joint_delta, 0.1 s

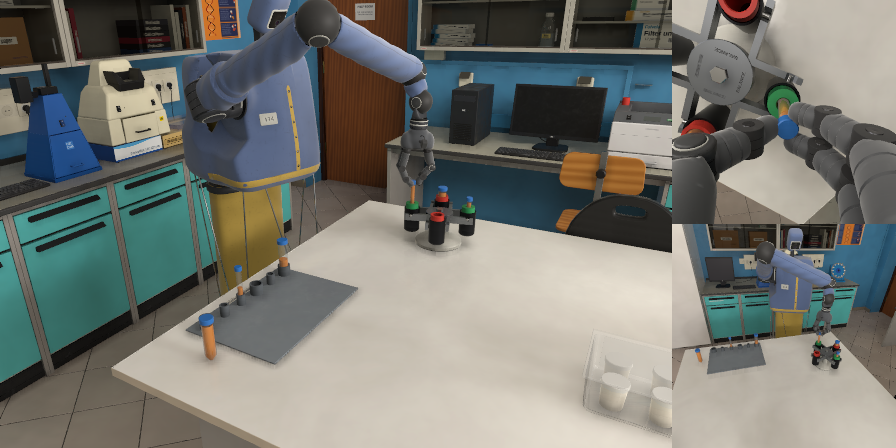R joints 117 -5 -109 102 -66 24 -37, 591 239 1124, -2 -5 -100, -59 -81 5, 5, tips 0 -15 175, 15 13 178, -15 11 177. Torso joints 790. Base. Camera 1724 -1063 1666, -71 59 -38, 65 76 -2

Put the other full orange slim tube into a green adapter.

R481496490501507478504495t500521490i500480491m500484492 B500500500
